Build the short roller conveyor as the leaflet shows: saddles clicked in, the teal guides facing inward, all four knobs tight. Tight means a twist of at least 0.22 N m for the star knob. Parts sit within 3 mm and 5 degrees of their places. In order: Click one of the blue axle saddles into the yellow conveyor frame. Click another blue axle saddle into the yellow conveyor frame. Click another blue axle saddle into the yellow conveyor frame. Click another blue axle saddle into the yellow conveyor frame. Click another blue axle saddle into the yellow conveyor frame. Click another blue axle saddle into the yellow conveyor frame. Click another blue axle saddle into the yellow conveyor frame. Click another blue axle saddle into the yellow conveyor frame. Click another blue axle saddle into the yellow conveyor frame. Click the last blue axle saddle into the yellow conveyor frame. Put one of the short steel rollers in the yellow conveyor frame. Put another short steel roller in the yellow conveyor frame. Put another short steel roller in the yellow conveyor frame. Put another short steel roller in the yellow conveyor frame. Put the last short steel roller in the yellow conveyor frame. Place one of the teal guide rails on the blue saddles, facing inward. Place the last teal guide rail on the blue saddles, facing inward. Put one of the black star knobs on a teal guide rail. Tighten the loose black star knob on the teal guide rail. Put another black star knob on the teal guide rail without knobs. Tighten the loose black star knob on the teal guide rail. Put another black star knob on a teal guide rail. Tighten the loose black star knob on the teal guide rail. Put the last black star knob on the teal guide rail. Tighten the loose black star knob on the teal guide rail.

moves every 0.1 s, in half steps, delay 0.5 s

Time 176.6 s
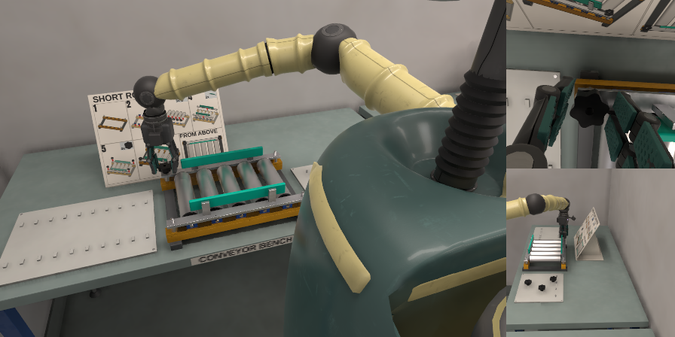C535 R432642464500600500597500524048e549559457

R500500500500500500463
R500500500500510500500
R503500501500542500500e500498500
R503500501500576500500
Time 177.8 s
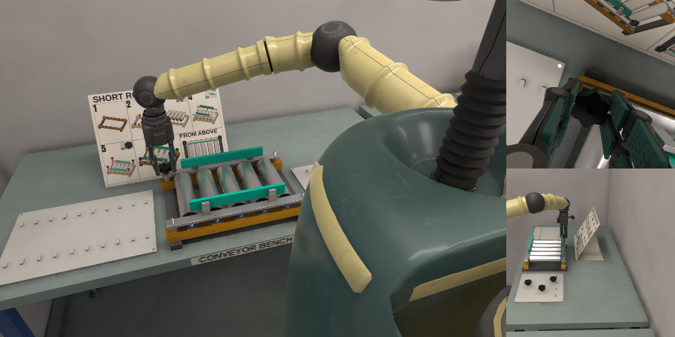C535 R431642463500600500599500516036e547552455

R500500500500600500500
R500500500500596500500e485472482
R500500500500596500500e490484489
R501500502500600500500e489482487
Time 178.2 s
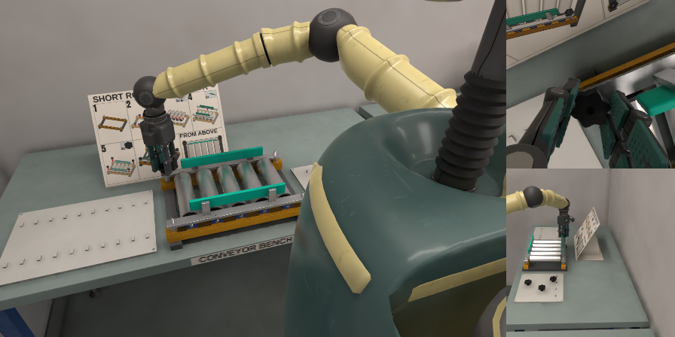C535 R431642463500600500580500441036e545546451

R501500502500606500500e484474480
R501500502500610500500
R500500500500610500500e476466470
R500500500500610500500
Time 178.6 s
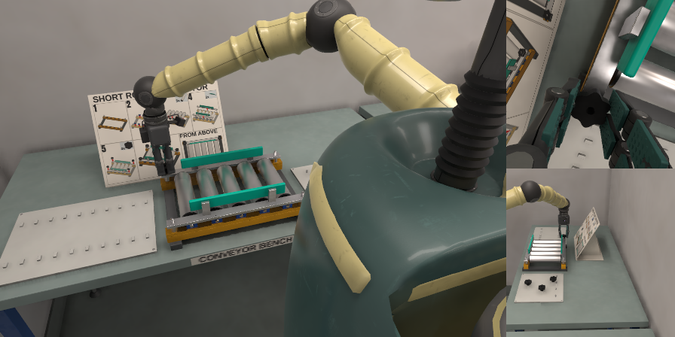C535 R431642463500600500518500402036e542541448

R500500500500610500500e475466466
R500500500499610498500
R502500499500610500500e471468462
R502500499500610500500
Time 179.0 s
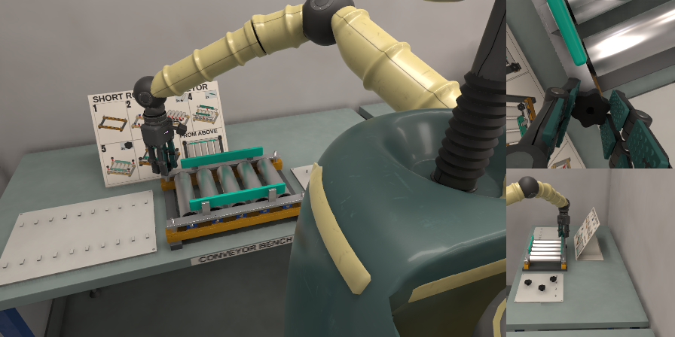C535 R431642463500600500442500418036e539534442

R502500499499610498500e467472457
R500500500499608498500
R500500500502606499500e473482465
R500500500501600497500e491496488
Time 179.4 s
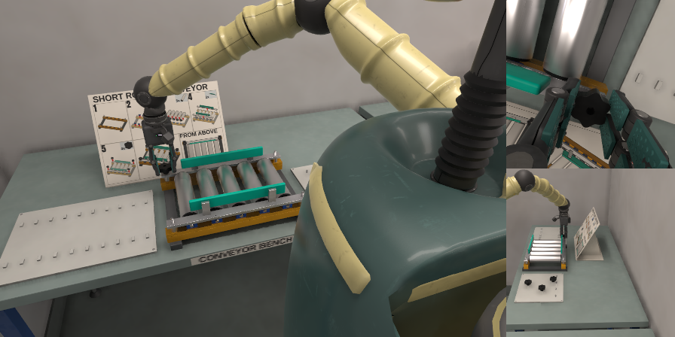C535 R431643463500600500401500487036e533527434

R500500500499578498515
R500500500500540500512
R500500500
hold
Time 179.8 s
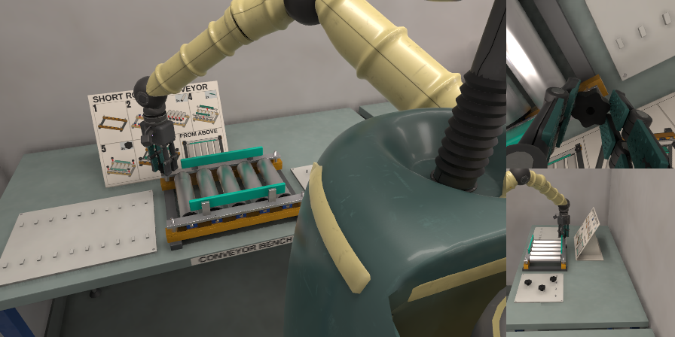C535 R431643463499600500423500564036e527521426

R503500501499500498500
R500500500
hold
hold
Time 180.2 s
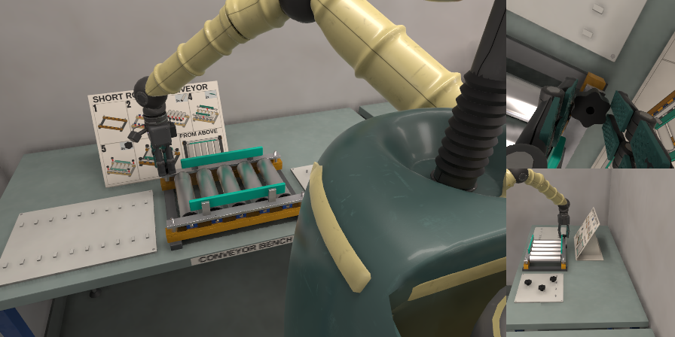C535 R431643463499600500460500592048e526521424

hold
hold
R501500497500462500500e532520542
R500500500500422500500e545532560
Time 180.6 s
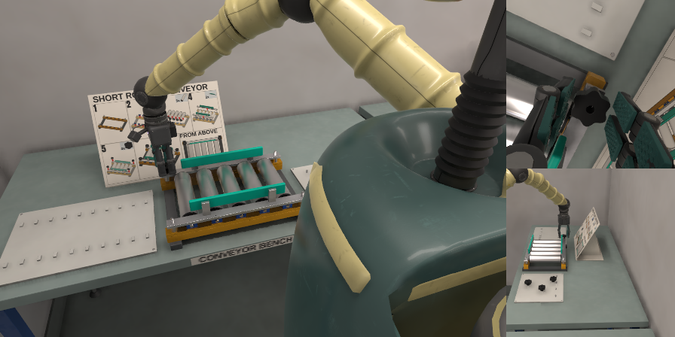C535 R431643464500600500460500592048e525521424

R502500506500404500500e541532553
R500500500500396500500
R499500496500392500500e531532540
R499500498500390500500
R501498502498390501500e528536537
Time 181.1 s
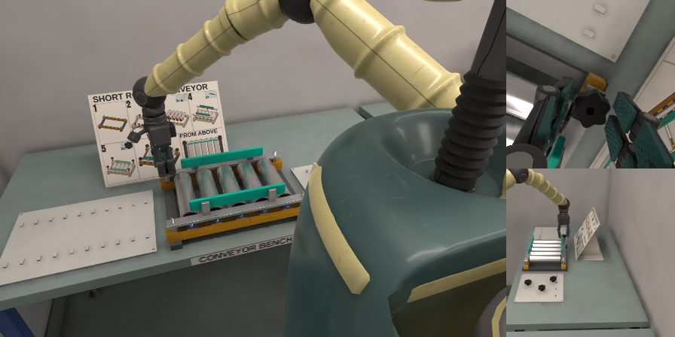C535 R431643463500600500443500582048e530525431

R500498500498390501500
R500500500500392500500e524536532
R499500498500392500500
R500500500500398500500
